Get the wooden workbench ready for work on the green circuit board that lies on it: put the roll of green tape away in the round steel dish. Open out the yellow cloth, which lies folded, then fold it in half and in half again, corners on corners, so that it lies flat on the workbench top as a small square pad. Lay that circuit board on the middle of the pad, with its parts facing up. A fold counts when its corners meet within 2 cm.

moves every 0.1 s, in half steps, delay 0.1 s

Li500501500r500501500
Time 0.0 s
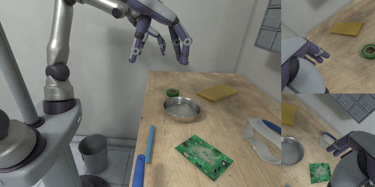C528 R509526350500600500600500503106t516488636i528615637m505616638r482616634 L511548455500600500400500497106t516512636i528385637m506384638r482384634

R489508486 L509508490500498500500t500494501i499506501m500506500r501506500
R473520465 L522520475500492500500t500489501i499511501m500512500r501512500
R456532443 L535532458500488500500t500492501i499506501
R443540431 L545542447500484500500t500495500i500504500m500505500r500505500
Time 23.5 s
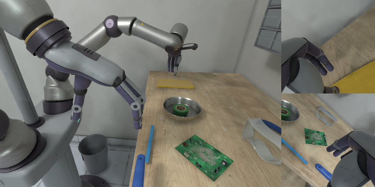C528 R481547316500600500600500503106t516488636i528615637m506616638r482616634 L547578463500600500489500401033t517473637i525424638m506423638r486423634

L506538500500502500500
L502530501
L500526500
L500516500
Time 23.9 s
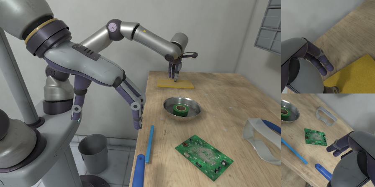C528 R481547316500600500600500503106t516488636i528615637m506616638r482616634 L549588463500600500488500401033t517473637i525424638m506423638r486423634

hold
hold
L500500500t500497500i500503500m500503500r500504500
L500498500t500495500i500505500m500505500r501506500
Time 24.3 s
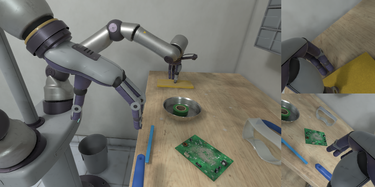C528 R481547316500600500600500503106t516488636i528615637m505616638r482616634 L549589463500600500488500401033t517473637i525424638m506423638r486423634

Lm500505500
Lt500495500i500505500m500505500r501506500
L500500500t500496500i500505500m500505500r501506500
Lt500496500i500505500m500505500r501506500
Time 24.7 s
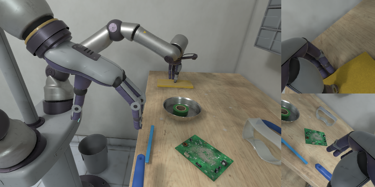C528 R481547316500600500600500503106t516488636i528615637m506616638r482616634 L549588463500600500488500401023t517469637i524429638m506429638r487430634

Lt500495500i500505500m500506500r501506500
Lt500495500i500505500m500506500r501506500
Lt500495500i500505500m500506500r501506500
Lt500494500i499505500m500506500r501506500
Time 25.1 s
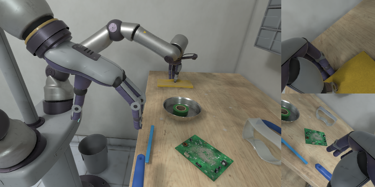C528 R481547316500600500600500503106t516488636i528615637m506616638r482616634 L549588463500600500488500401011t517464637i524436638m505437638r487438634

Lt500494500i499506500m500506500r501506499
Lt500493500i499506500m500506500r501506499
Lt500492499i499506499m500506499r500505500
Lt500495499i499507499m500506499
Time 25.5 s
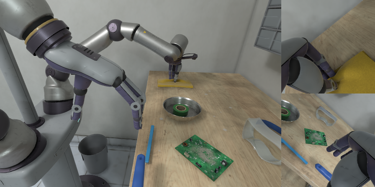C528 R481547316500600500600500503106t516488636i528615637m505616638r482616634 L549588463500600500488500401003t516461638i523441639m506443639r488446634

Lt501489497m500503498r500502500
L501498498t502478493i499512496m500506497
L499480489t503467487i499517493m500509495
L497460480t504464485i498519492m500511495
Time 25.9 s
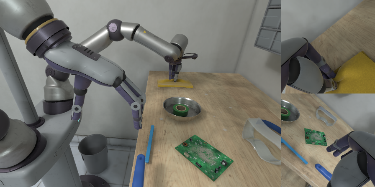C528 R481547316500600500600500503106t516488636i528615637m505616638r482616634 L549588462500600500488500401001t516460638i523443639m505443638r488447634

L497450474
L496452470
L497472480i498519491m500511494
L500490494
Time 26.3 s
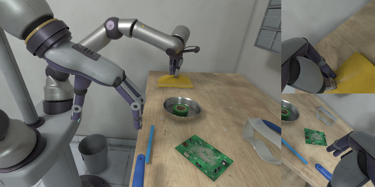C528 R481547316500600500600500503106t516488636i528615637m505616638r482616634 L548578457500600500488500401000t516460638i523443639m506444639r488447634

L500500500
hold
hold
hold
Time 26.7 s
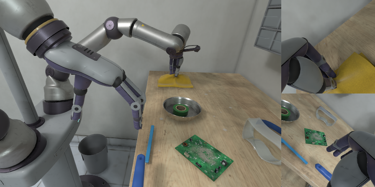C528 R481547316500600500600500503106t516488636i528615637m505616638r482616634 L548577456500600500488500401000t516459638i523443639m506444639r488447634

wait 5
L498486479
L495472459
L495472446
L493482446
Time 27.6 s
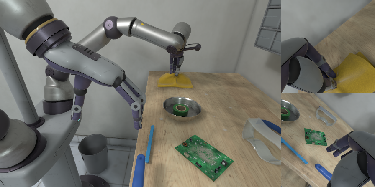C528 R481547316500600500600500503106t516488636i528615637m506616638r482616634 L548574452500600500488500401000t516459638i523442639m505444639r488447634

L492494441
L494506444
L494520444
L494528450
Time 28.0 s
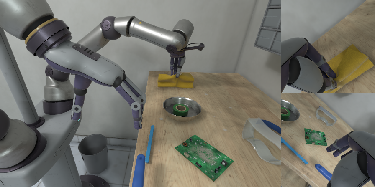C528 R481547316500600500600500503106t516488636i528615637m506616638r482616634 L546573440500600500488500401000t516459638i523442639m506444639r488447634

L495532459
L495532467
L495534474
L497534476
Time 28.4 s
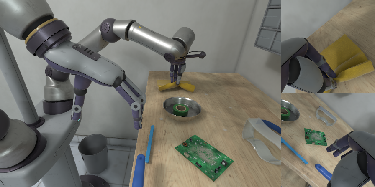C528 R481547316500600500600500503106t516488636i528615637m505616638r482616634 L545579431500600500488500401000t516459638i523442639m505444639r488447634

L499534477
L498530479
L499520489
hold
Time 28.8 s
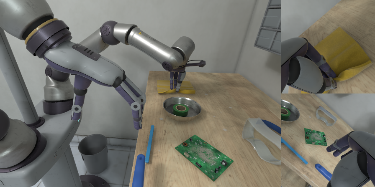C528 R481547316500600500600500503106t516488636i528615637m506616638r482616634 L544587426500600500488500401000t516459638i523442639m506444639r488447634

L500500500
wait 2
Lt502477490i499511495m500504496r499494501
Lt501498497i501494499m500491498r499486501
Lt500513499i501484500m500482499r498482501
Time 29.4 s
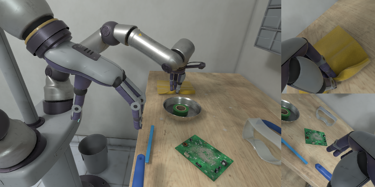C528 R481547316500600500600500503106t516488636i528615637m505616638r482616634 L544587425500600500488500401000t516459638i523442639m506443639r488447634

Lt500517500i502482500m500483500r498482500
Lt500518500i501484499m500486500r499488499
Lt500507500i501494499m500494500r499493499
Lm500498500
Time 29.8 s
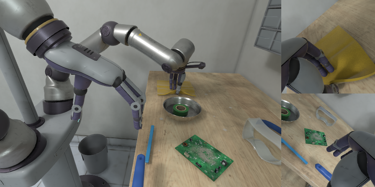C528 R481547316500600500600500503106t516488636i528615637m506616638r482616634 L544587425500600500488500401032t516473637i525425638m506425638r486426634

L500496500
L500476500t500499500m500501500
L501454502
L501450517
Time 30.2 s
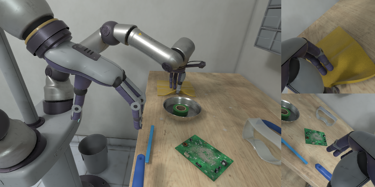C528 R481547316500600500600500503106t516488636i528615637m505616638r482616634 L544585425500600500488500401035t517474637i525423638m506423638r486423634

L504458537
L506474564
L507490583
L506500593
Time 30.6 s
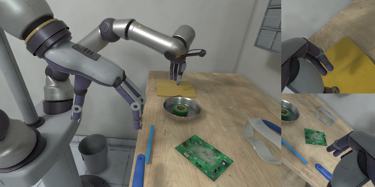C528 R481547316500600500600500503106t516488636i528615637m505616638r482616634 L545576433500600500488500401034t517474637i525423638m506423638r486423634

L508502592
L508502592
L505500583
L504500566
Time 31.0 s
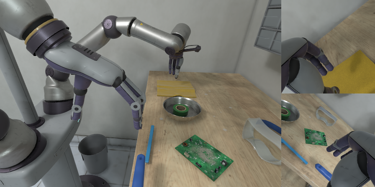C528 R481547316500600500600500503106t516488636i528615637m505616638r482616634 L547576456500600499488499401034t517474637i525423638m506423638r486423634

L503500545
L504500522
L502500507
hold
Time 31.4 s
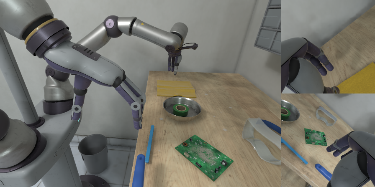C528 R481547316500600500600500503106t516488636i528615637m505616638r482616634 L548576464500600500488500401034t517474637i525423638m505423638r486423634

hold
L501526496500498500500
L502550492500494500500
L502552492
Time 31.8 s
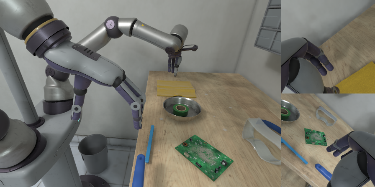C528 R481547316500600500600500503106t516488636i528615637m506616638r482616634 L548580463500600500489500401034t517474637i525423638m506423638r486423634

L502538494501498498500
L501532498500498500500
L500526500
L500514500
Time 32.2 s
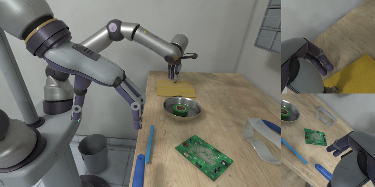C528 R481547316500600500600500503106t516488636i528615637m506616638r482616634 L548589462500600500491500400034t517474637i525423638m505423638r486423634

L500504500
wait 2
L500504500t500496500i500503500m500505500r500505500
L500506500
Lt500496500i500503500r500505500
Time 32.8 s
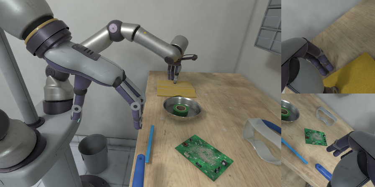C528 R481547316500600500600500503106t516488636i528615637m505616638r482616634 L548589462500600499491499400030t516473637i525425638m505427638r486426634

Lt500495500i500503500m500505500r500505500
Li500503500m500505500r500505500
Lt501495500i500503500r500505500
Lt501494500i500503500m500505500r500505500
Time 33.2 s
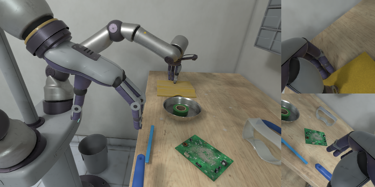C528 R481547316500600500600500503106t516488636i528615637m506616638r482616634 L548589462500600499491499400024t516471637i524428638m506432638r487431634

Lt501494500i500503500m500505500r500505500
Lt501493499i500503500m500505500r500505500
Lt500493499i500503500m500505500r500505500
Lt500493499i500503500m500505500r500505500
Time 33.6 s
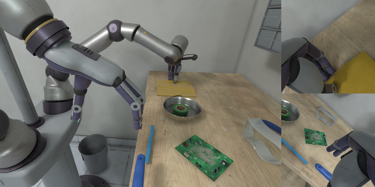C528 R481547316500600500600500503106t516488636i528615637m506616638r482616634 L548589462500600499491499400016t516466637i524432638m505437638r487437634

Li500504500m500505500r500505500
Lt501500500m500505500r500505500
Li500504500m500505500r500505500
Li500504500m500506500r500505500
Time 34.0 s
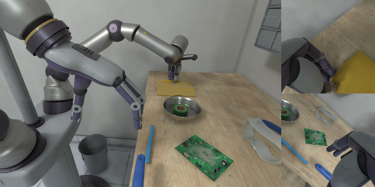C528 R481547316500600500600500503106t516488636i528615637m505616638r482616634 L548589462500600499491499400008t516464637i524436638m506443638r488444634

L498502499i500504500
L498484493i500504500
L498464485i500504500
L498450479i500504500
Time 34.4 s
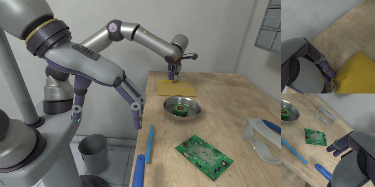C528 R481547316500600500600500503106t516488636i528615637m505616638r482616634 L548587461500600500491500400005t517465637i523440638m505447639r488447634

L495448474i500504500
L495454467i500504500
L495460461i500504499
L495468455t500493499i500502499m500503499
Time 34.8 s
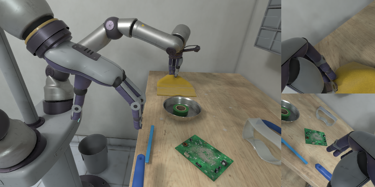C528 R481547316500600500600500503106t516488636i528615637m505616638r482616634 L547577455500600500491500400003t517465637i523444638m506447638r488447634

L494476450t501482495i499507497m500506497
L492488448t503472490i499513494m500509495
L491500445t503470488i499516493m500510494
L492514448
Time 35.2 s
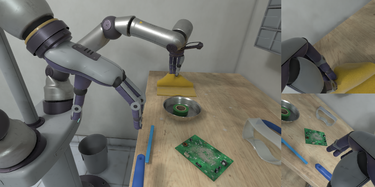C528 R481547316500600500600500503106t516488636i528615637m506616638r482616634 L545572444500600500491500400000t517462637i523445638m505447639r488447634

L493524452
L493530458t503471488i499517493
L496532465
L498532472
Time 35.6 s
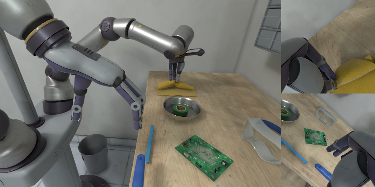C528 R481547316500600500600500503106t516488636i528615637m506616638r482616634 L544578434500600500492500400000t517462637i523445638m506447639r488447634

L497532476t503470487i499517492
L496532478
L497528480
L497516489
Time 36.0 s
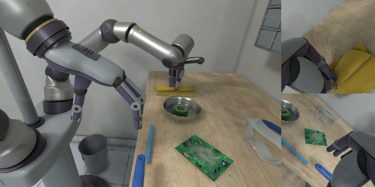C528 R481547316500600500600500503106t516488636i528615637m506616638r482616634 L543585429500600500491500400000t517462637i523445638m506447638r488447634

L499506498
L500500500t503470488
hold
hold
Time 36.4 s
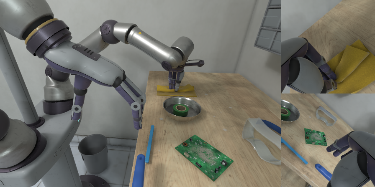C528 R481547316500600500600500503106t516488636i528615637m505616638r482616634 L543586428500600500491500400000t517461637i523445638m505447639r488447634

Lt502473489i499515493m500507495r500498500
Lt501489496i500500499m500494499r499489501
Lt499509500i502483500m500481500r498479501
Lt499518500i502478500m500476501r498476500
Lt499521501i502480500m500482500r499485499
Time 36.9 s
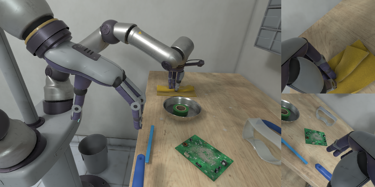C528 R481547316500600500600500503106t516488636i528615637m506616638r482616634 L543586428500600500491500400002t517459636i523440638m506441638r487438635

Lt500512500i501487499m500488499r499492499
Li500495500r500496499
hold
Lr500498500
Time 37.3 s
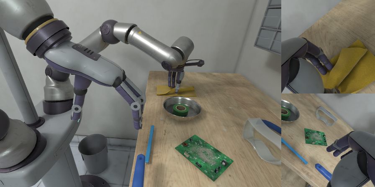C528 R481547316500600500600500503106t516488636i528615637m505616638r482616634 L543586428500600500491500400041t516478636i525420638m505420638r486421634

hold
L500488500
L500464500
L504450499500504500500
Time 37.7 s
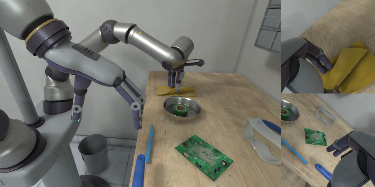C528 R481547316500600500600500503106t516488636i528615637m505616638r482616634 L543585428500600500491500400042t517478636i525419638m505419638r486419634

L510456501500510500500
L515472500500520500500
L515484500500528500500
L513494500500534500500
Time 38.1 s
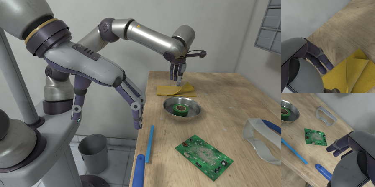C528 R481547316500600500600500503106t516488636i528615637m505616638r482616634 L545576428500600500484500401042t517478636i525419638m505419638r486419634

L514498502501536498500
L516498503501536498500
L516500501500536500500
L516500501500534500500
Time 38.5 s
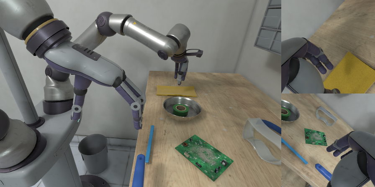C528 R481547316500600500600500503106t516488636i528615637m506616638r482616634 L548575428500600500458500409042t517478636i525419638m505419638r486419634

L516502501498534499500
L518500501498534499500
L518502501500536500500
L518500501501536498500
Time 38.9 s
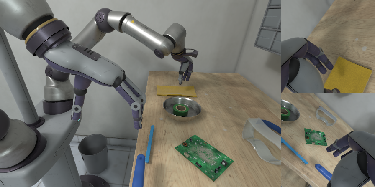C528 R481547316500600500600500503106t516488636i528615637m505616638r482616634 L552576428500600500436500423042t517478636i525419638m506419638r486419634

L518500503499536498500
L516502501498534499500
L518502501500534500500
L518502501500534500500
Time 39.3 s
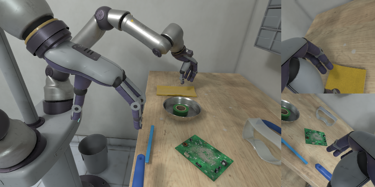C528 R481547316500600500600500503106t516488636i528615637m506616638r482616634 L556576428500600500417500444042t517478636i525419638m505419638r486419634

L518500501498536499500
L516500501498534499500
L518500501501534498500
L519500499501534498500
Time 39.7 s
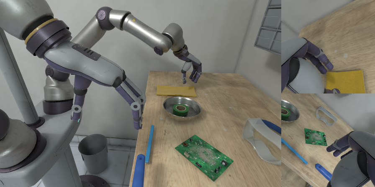C528 R481547316500600500600500503106t516488636i528615637m505616638r482616634 L560576429500600500405500468042t517478636i525419638m506419638r486419634

L518502501500536500500
L516502503500534500500
L515502500500532500500
L513500500500526500500
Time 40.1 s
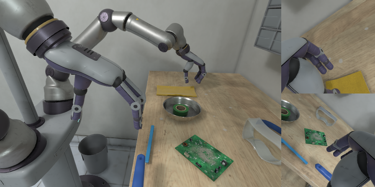C528 R481547316500600500600500503106t516488636i528615637m506616638r482616634 L564576429500600500400500496042t517478636i525420638m505419638r486419634

L510500501500518500500
L506502502500510500500
L502502501500504500500
hold
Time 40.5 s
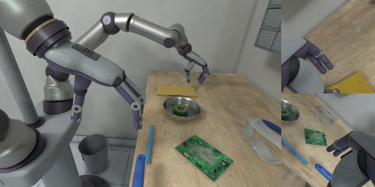C528 R481547316500600500600500503106t516488636i528615637m505616638r482616634 L566577429500600500400500508042t517478636i525419638m506419638r486419634

hold
L498526491
L497550482500502500500
L497552482
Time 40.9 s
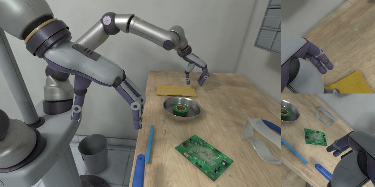C528 R481547316500600500600500503106t516488636i528615637m506616638r482616634 L566580427500600500400500509042t517478636i525420638m506419638r486419634

L497540489
L498534493
L499528498
L500514500
